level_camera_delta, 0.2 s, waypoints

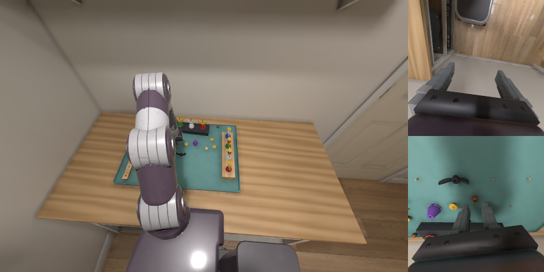R -158 747 533, -3 97 24, -99 -1 -12, 29. L -468 519 -132, 0 100 0, -7 0 -100, 94. Base. Head -86 52. Camera 1594, 0 79 61, 100 0 0

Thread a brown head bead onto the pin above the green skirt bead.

R500507499 L500500500 B500500500 E501500
